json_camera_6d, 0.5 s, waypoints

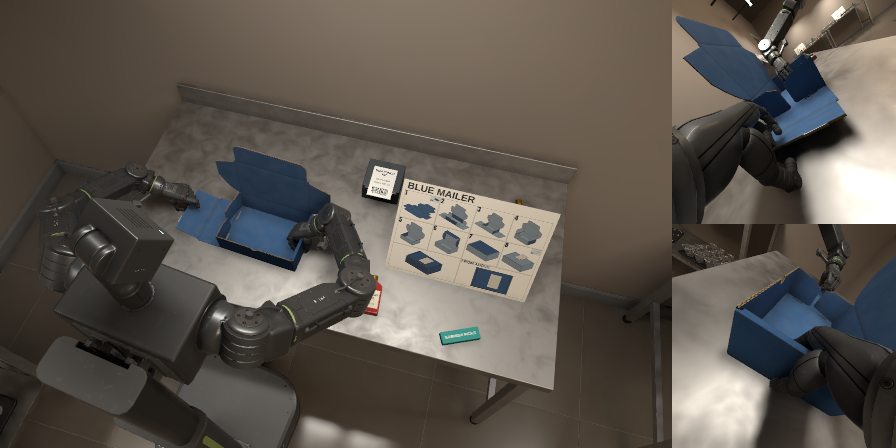R -110 77 1604, -7 66 75, -94 -29 17, 18, tips 12 24 105, 17 53 105, 4 57 105, -10 52 102, -24 54 92. L -465 -45 1680, 38 59 71, -91 12 39, 23, tips 13 -14 90, 13 -64 91, 5 -37 62, -8 -34 55, -18 -33 50. Base. Camera 1444, 0 -50 -87
{"right": {"position": [-0.110, 0.077, 1.604], "rotation": [-0.331, 0.693, -0.640, -0.941, -0.293, 0.169], "gripper": 0.018, "thumb": [0.012, 0.024, 0.105], "index": [0.017, 0.053, 0.105], "middle": [0.004, 0.057, 0.105], "ring": [-0.010, 0.052, 0.102], "little": [-0.024, 0.054, 0.092]}, "left": {"position": [-0.465, -0.045, 1.680], "rotation": [-0.142, 0.800, -0.583, -0.914, 0.120, 0.388], "gripper": 0.023, "thumb": [0.013, -0.014, 0.090], "index": [0.013, -0.064, 0.091], "middle": [0.005, -0.037, 0.062], "ring": [-0.008, -0.034, 0.055], "little": [-0.018, -0.033, 0.050]}, "base": [0.000, 0.000, 0.000]}

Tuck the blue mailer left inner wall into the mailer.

{"right": {"position": [-0.110, 0.090, 1.616], "rotation": [-0.332, 0.654, -0.680, -0.939, -0.298, 0.172], "gripper": 0.004, "thumb": [0.013, 0.031, 0.104], "index": [0.017, 0.053, 0.105], "middle": [0.003, 0.058, 0.105], "ring": [-0.010, 0.053, 0.102], "little": [-0.023, 0.054, 0.092]}, "left": {"position": [-0.442, -0.041, 1.672], "rotation": [-0.138, 0.806, -0.575, -0.933, 0.088, 0.348], "gripper": 0.026, "thumb": [0.013, -0.012, 0.090], "index": [0.013, -0.065, 0.092], "middle": [0.005, -0.037, 0.063], "ring": [-0.008, -0.034, 0.055], "little": [-0.017, -0.033, 0.050]}, "base": [0.000, 0.000, 0.000]}
